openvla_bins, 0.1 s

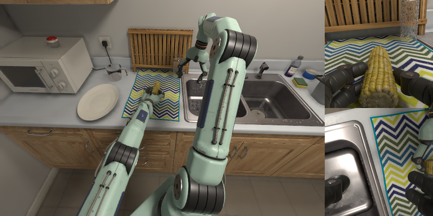R 159 -180 875, -19 72 67, -92 -37 14, 90, tips 0 -58 177, 15 55 178, -15 55 178. L -51 -118 1053, 17 -49 85, 98 13 -13, 35, tips 0 31 176, 15 -26 178, -15 -26 178. Camera 892, 0 -70 -71

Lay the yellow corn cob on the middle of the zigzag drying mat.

128 128 128 128 128 128 152 128 128 128 128 128 128 128 128 128 128 129 129 128 128 128 34 128 128 128 128 128 128 128 128 128
